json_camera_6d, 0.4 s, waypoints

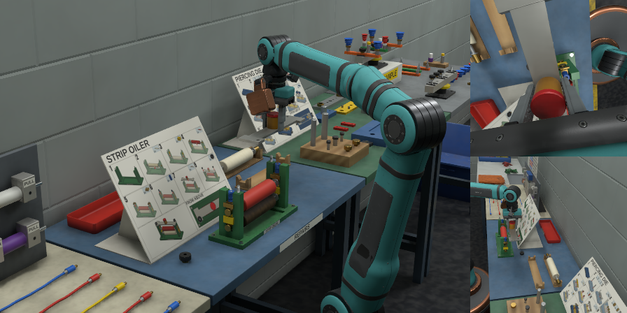R 111 -90 2190, -1 94 34, 85 19 -50, 40. Base. Camera 1724, 0 -94 -34
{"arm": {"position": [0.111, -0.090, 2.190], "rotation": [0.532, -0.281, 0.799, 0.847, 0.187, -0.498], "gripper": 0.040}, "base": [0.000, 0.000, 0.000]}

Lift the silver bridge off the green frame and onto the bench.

{"arm": {"position": [0.146, -0.103, 2.285], "rotation": [0.534, -0.290, 0.794, 0.845, 0.187, -0.500], "gripper": 0.001}, "base": [0.000, 0.000, 0.000]}
